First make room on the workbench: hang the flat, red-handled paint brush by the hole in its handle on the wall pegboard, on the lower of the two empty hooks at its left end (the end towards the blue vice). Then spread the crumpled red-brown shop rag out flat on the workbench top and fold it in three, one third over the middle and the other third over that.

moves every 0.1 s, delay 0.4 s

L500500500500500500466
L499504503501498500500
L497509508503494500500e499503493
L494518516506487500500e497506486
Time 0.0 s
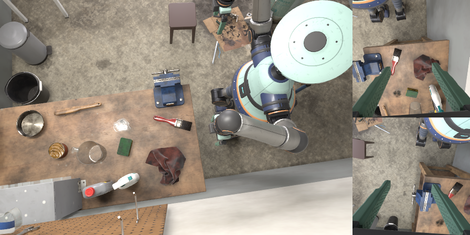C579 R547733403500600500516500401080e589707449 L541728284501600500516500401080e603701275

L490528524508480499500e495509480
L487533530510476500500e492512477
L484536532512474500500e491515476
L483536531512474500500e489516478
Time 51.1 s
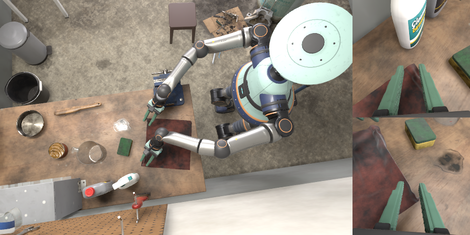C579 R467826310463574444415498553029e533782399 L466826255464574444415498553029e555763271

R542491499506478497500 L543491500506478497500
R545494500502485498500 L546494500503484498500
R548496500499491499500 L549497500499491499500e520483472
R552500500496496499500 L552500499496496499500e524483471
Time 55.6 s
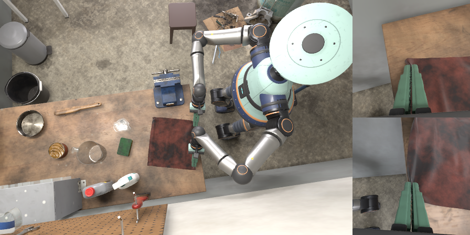C579 R531835308498579439400500503002e534791416 L531836252498576435400500503002e574756245

R498497500503500500500 L498496500501499498500
R495493500506500500500 L496490500503499496500
R490488500510500500500 L491483500506498494500
R485484501513501500500 L486477500509498493500
R479481501513501499500 L479477501511499495500
R474482501512501499500 L474480502512500499500
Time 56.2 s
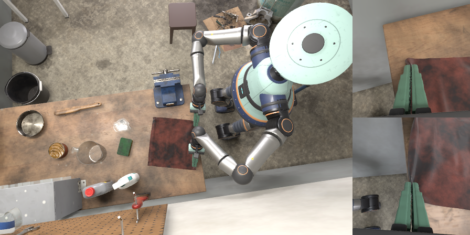C579 R531834308498581441400500503002e533788414 L530835252500576435400502503002e574755245

R470487502511501500500 L469486502512501501500
R467494502510500500500 L467493501512501501500
R466502502508500500500 L466503501510500502500
R467509502506501500500 L467510501508500502500
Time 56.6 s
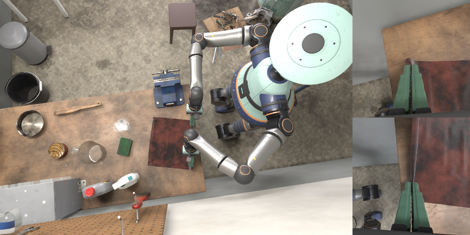C579 R524826308499590456400500504002e532778404 L523826253507584447400510501002e574753246

R470514502502501501500 L470515501506501502500
R475516502498500501500 L474518501504501503500
R481515502494500501500 L480520501501501504500e491507510
R485513501491501501540 L486518501500501505540e493506506
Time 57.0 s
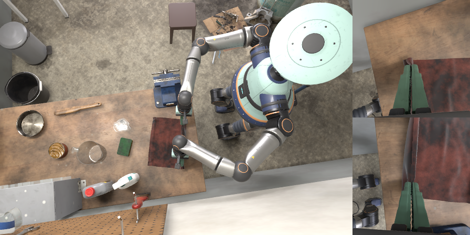C579 R510825309500595468400501504002e533775394 L509824253506592462400507503002e569756250

R491509501492501501500 L491512501
R495505500495500501500 L495508500500500502500
hold
R499500500 L500501500
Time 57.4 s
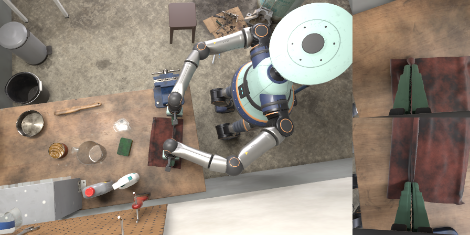C579 R499832310498593462400500505007e533780395 L498833254500594466400502505006e564760254

R498500500 L498501500
R495502500 L495502500
R489503500 L489503501
R483502501 L483502501
